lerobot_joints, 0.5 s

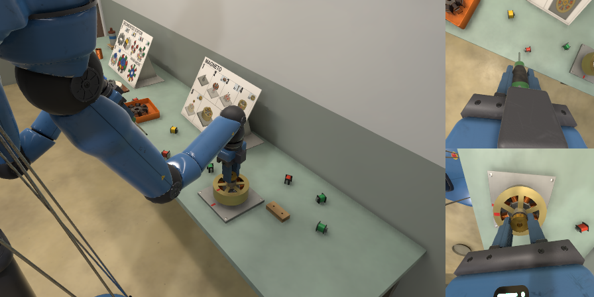R joints -7 20 80 0 -100 96, 557 -152 107, 0 0 -100, 100 3 0, 34. L joints 6 -10 136 3 -95 -4, 447 242 241, 52 0 -85, 1 -100 0, 30. Torso joints 795. Base. Camera -109 -683 836, 62 53 -59, 65 -76 1
{"right_j1.pos": -7.4, "right_j2.pos": 20.5, "right_j3.pos": 79.6, "right_j4.pos": 0.1, "right_j5.pos": -100.0, "right_j6.pos": 95.8, "right_grip.pos": 36, "left_j1.pos": 5.6, "left_j2.pos": -10.0, "left_j3.pos": 136.1, "left_j4.pos": 2.7, "left_j5.pos": -94.9, "left_j6.pos": -4.1, "left_grip.pos": 32, "t1.pos": 794.6, "forward.pos": 0.0, "left.pos": 0.0, "turn_left.pos": 0.0}

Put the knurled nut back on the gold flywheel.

{"right_j1.pos": -7.4, "right_j2.pos": 20.4, "right_j3.pos": 79.6, "right_j4.pos": 0.1, "right_j5.pos": -100.0, "right_j6.pos": 157.2, "right_grip.pos": 0, "left_j1.pos": 5.6, "left_j2.pos": -10.0, "left_j3.pos": 136.2, "left_j4.pos": 2.7, "left_j5.pos": -94.9, "left_j6.pos": -4.0, "left_grip.pos": 0, "t1.pos": 794.6, "forward.pos": -0.1, "left.pos": 0.1, "turn_left.pos": 0.0}
